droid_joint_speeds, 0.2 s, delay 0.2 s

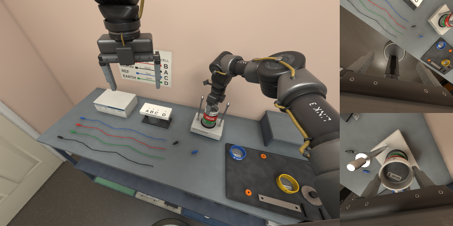R joints 95 17 -124 48 -68 25 83, 672 -299 197, 0 0 -100, 68 -74 0, 81. L joints 157 -1 -138 102 -27 57 -163, 454 60 529, 0 0 -100, 0 -100 0, 110. Torso joints 923. Base. Camera 131 -6 741, 69 -6 -72, -9 -100 0

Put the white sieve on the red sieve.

[0.00, 0.00, 0.00, 0.01, 0.00, -0.01, 0.01, 0.34, 0.00, 0.01, 0.00, 0.01, 0.00, 0.00, 0.00, 0.00, 0.000, 0.000, 0.000, 0.00]
